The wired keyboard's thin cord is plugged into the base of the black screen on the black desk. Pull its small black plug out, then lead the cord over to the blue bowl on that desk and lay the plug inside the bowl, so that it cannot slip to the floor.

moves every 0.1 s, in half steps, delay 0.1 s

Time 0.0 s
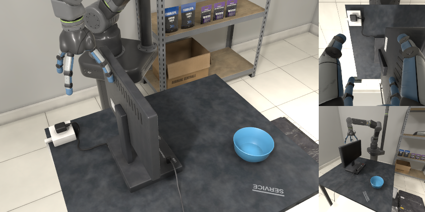C539 R440621441500600500594500466150t500414647i586500647m500586647r414500647e484570521

hold
R499492498
R496480498
R494464497
R491450496
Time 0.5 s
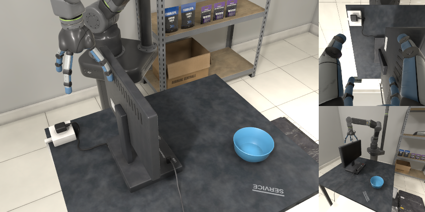C539 R440619441500600500594500466150t500414647i586500647m500586647r414500647e483570521

R492440493
R493436492
R498442492
R500452493
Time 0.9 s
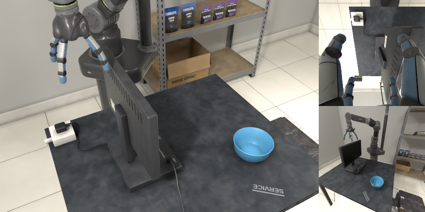C539 R439609440500600500594500466150t500414647i586500647m500586647r414500647e480568519

R501468495
R501482497
hold
hold
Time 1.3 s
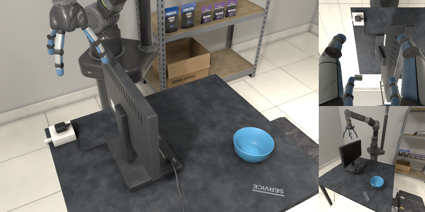C539 R439603439500600500594500466150t500414647i586500647m500586647r414500647e477567518

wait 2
Ri506500498r494500498
Ri516500492r484500492
Ri516500492r484500492
Ri522500486r478500486
Ri516500488r484500488
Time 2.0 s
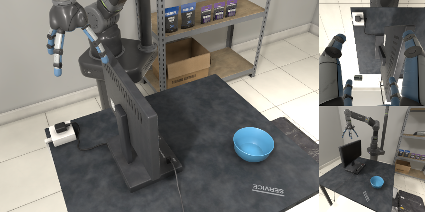C539 R439603439500600500594500466150t500414647i595500643m500586647r405500643e477567518

Ri509500493r491500493
Ri504500496r496500496
hold
R503500501500498500500t500503500m500497500
R516498504500488500500t500509500m500491500
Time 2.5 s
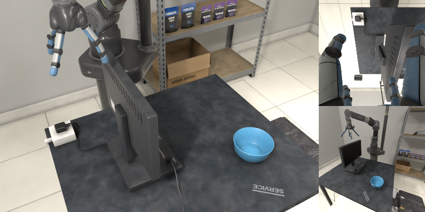C539 R439603439500600500594500466150t500414647i611500632m500586647r389500632e477567518

R534498508500474500500t500512500m500488500
R558494513500456500500t500511500m500489500
R574494517500440500500t500508500m500490500e512482546
R595492521500426500500t500506500m500489500e512478553
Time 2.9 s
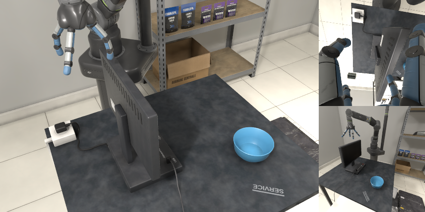C539 R444603440500600500598500479131t500426647i610500633m500573647r390500633e479566521

R606490524500416500500t500505500m500489500e510478557
R615490524500412500500t500505500m500489500e509482552
R614488527500410500500t500507500m500489500e505484548
R616490526500410500500t500508500m500489500e503486542
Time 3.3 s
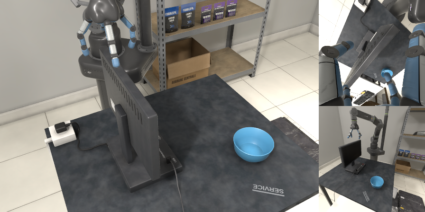C539 R461601444500600500596500526111t500434647i610500633m500561647r390500633e481563530

R616490526500410500500t500508500m500489500e501490534
R617496523502410499500t500508500m500488500e502494524
R618502520502410499500t500508500m500488500e504498516
R616516514502410499500t500507500m500487500e508504507
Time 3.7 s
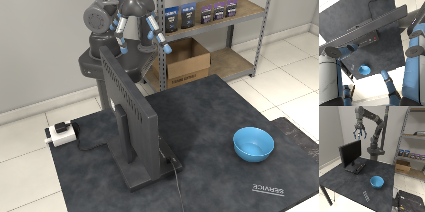C539 R484600449500600500563500578084t500445647i610500633m500546647r390500633e481561537

R613528509499410498500t500510500m500487500
R605546498499410498500t500512500m500487500
R594564487499410498500t500512499m500494499
R576582475500410500500t500513499m500494499
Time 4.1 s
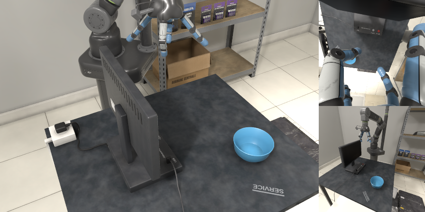C539 R504605450500600500512500599057t500458647i610500633m500531647r390500633e483562537

R555594466500410500500t500513500e519526468
R534602460500410500500t500506500m500499500e522532466
R517606453501410497500t500508497i503500498m500484494r497500498e521536465
R504608451499410498500t500502500i504500496m500499500r496500496e520536463
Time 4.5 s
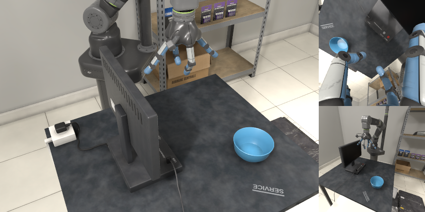C539 R513619445499600500464500593041t500470647i610500633m500527646r390500633e488568532

R492608449499410498500t500508498i503500497m500491497r497500497e519540461
R487606450499410498500t500517493i498500501m500480490r502500501e517542461
R484606447499410498500t500499500i502500499m500502501r498500499e516546456
R484604447499410498500t500494503m500511504e515550454
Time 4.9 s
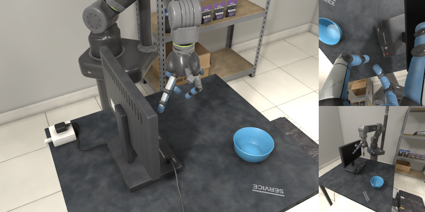C539 R513641435500600500417500555010t500484642i612500631m500510640r388500631e492575525

R485606449500408500500m500516507
R485604449500410500500e509558451
R483602450499412498500t500499501e506558450
R483592454499420498500e500552456
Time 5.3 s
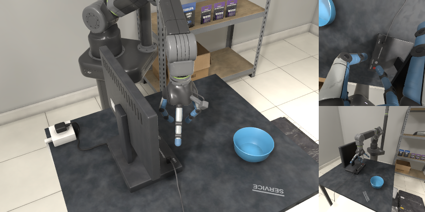C539 R510657427500600501401500510034t500475646i615500629m500525646r385500629e493584516

R486580460499430498500e495542459
R490560471499446498500
R494544478497462499500
R498524488
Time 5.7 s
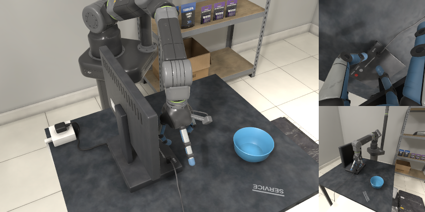C539 R508672420500600501406500466035t500474647i615500629m500525647r385500629e493593508

R499510494500492500500
hold
hold
hold
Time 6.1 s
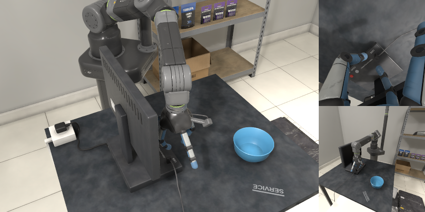C539 R507675418500600500409500458035t500474647i615500629m500525647r385500629e492595507

R492508498
R482518497
R470536492
R467546491
R472554491
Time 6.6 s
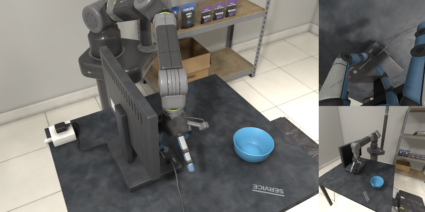C539 R504679418500600501409500458035t500474647i615500629m500525647r385500629e492595506

R479554496
R489548497
R495538499
R500532500
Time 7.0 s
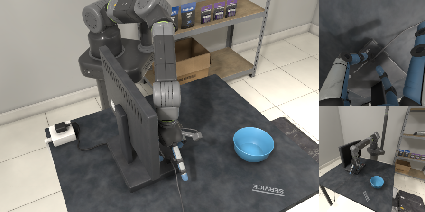C539 R500687417500600501409500458035t500474647i615500629m500525647r385500629e492599504

R500526500
R500518500
R500508500
hold
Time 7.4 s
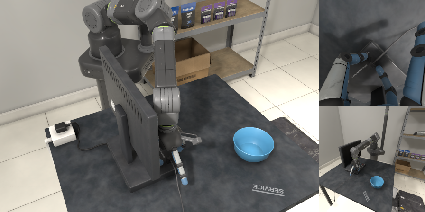C539 R500692416500600500409500458035t500474647i615500629m500525647r385500629e493602503

hold
Rt500503500m500497500
Rt500506500m500495500
Rm500495500
Rt500506500m500494500
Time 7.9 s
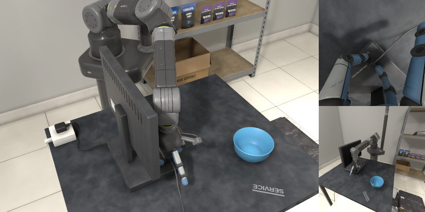C539 R500692417500600500409500458028t500478647i615500629m500523647r385500629e493602503

Rt500505500m500494500
Rt500506500m500494500
Rt500506500m500494500
Rt500501500m500494500
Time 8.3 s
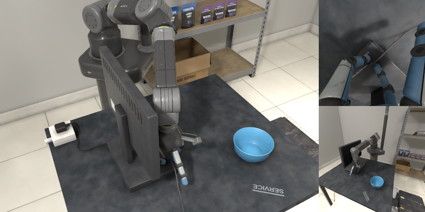C539 R500692417500600500409500458016t500484647i615500629m500516647r385500629e493602503

Rt500499499m500494499
Rt500508496i499500501m500490495r501500501
Rt500521488i495500504m500475483r505500504
Rt500531480i494500505m500463470r506500505
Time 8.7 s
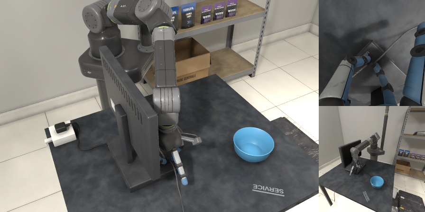C539 R500692416500600500409500458012t500484647i615500629m500513647r385500629e493602503

R500498500t500531478i494500505m500461466r506500505
R500494500i494500505m500460466r506500505
R500488500i494500505r506500505
R500482500i493500505r507500505
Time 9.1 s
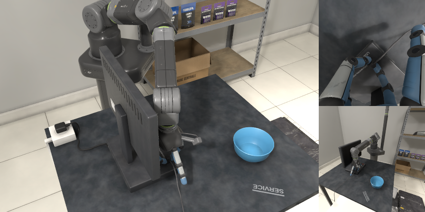C539 R501692417500600501409500458009t500487646i608500635m500512647r392500635e493602503

R500476500i494500504r506500504
R499466498
R499460498i496500502m499460465r504500502
R500462500
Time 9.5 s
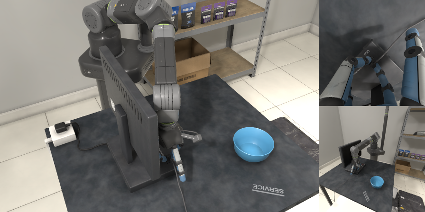C539 R500689417500600500409500458009t500487646i601500640m500512647r399500640e493601504

R501466502i496500502r504500502
R501476502i495500502r505500502
hold
Ri495500502r505500502
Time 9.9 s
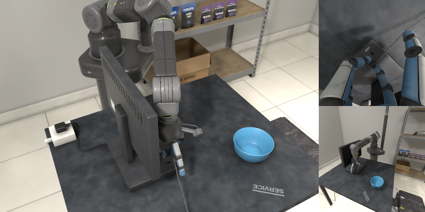C539 R500682417500600500409500458009t500487646i594500643m500512646r406500643e492598505

Ri496500502r504500502
hold
hold
R515492503
R534484508
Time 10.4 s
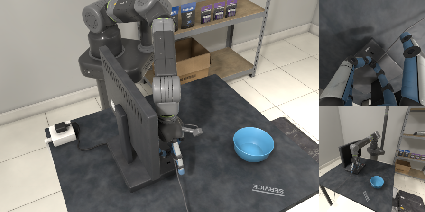C539 R500682417500600500409500458009t500487646i590500645m500512646r410500645e492598505

R559476515497500499500
R575474519496502498500
R596472523494504494500e519490528
R607474526492506491500e520490530
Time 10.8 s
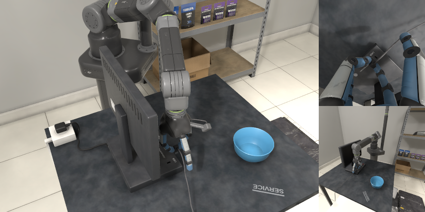C539 R507680418500600500409500458009t500487646i590500645m500512646r410500645e495598508

R616480530491506489500e523494533
R621486530491506489500e526504533
R621494530491506489500e526512529
R621498530490506490500e524518526
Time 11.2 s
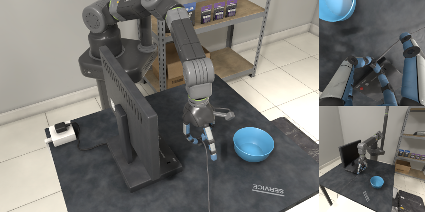C539 R529675423506600494408504462009t500487646i590500645m500512646r410500645e499597513

R621504530490506490500e525522523
R621506530490506490500
R618508529490506490500
R614508529491506492500
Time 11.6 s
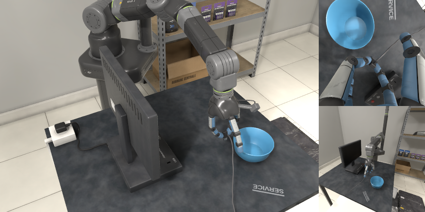C539 R548675428511599489407507464009t500487646i590500645m500512646r410500645e503601517

R603506526492504491500
R586506522493504492500
R566504515494504494500
R548504512495502496500
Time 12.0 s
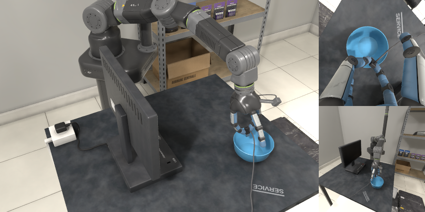C539 R569676433516597483406510467009t500487646i590500645m500512646r410500645e506608518

R526502506
hold
Rt500529480
hold
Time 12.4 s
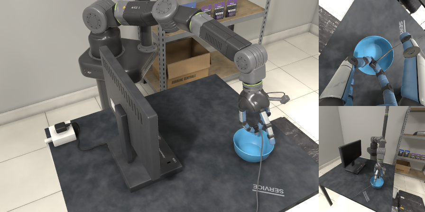C539 R575677434518597481406511468009t500487646i590500645m500512646r410500645e506611517

R500500500
hold
hold
Rm501460464
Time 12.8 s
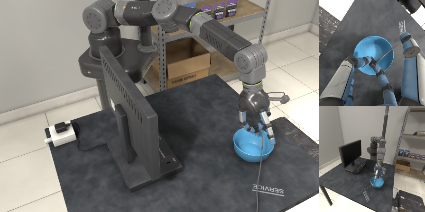C539 R575677434518596481406511468009t500487646i590500645m500512646r410500645e506611517

hold
hold
hold
hold
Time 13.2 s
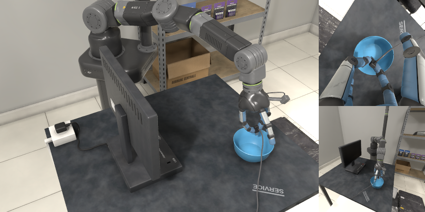C539 R575677434518596481406511468009t500487646i590500645m500512646r410500645e506611517

hold
hold
hold
hold
hold
